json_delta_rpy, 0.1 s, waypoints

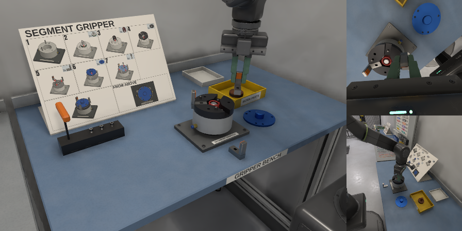R 456 41 160, 0 0 -100, -70 -71 0, 17. Base. Camera -38 579 459, 72 -48 -51, -55 -84 1

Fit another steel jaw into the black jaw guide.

{"arm": {"position": {"x": 36.6, "y": 12.8, "z": -8.6}, "rotation": {"roll": 0.0, "pitch": 0.1, "yaw": -13.0}, "grip": 0.00}, "base": {"forward": -0.2, "left": -0.2, "turn_left": 0.0}}
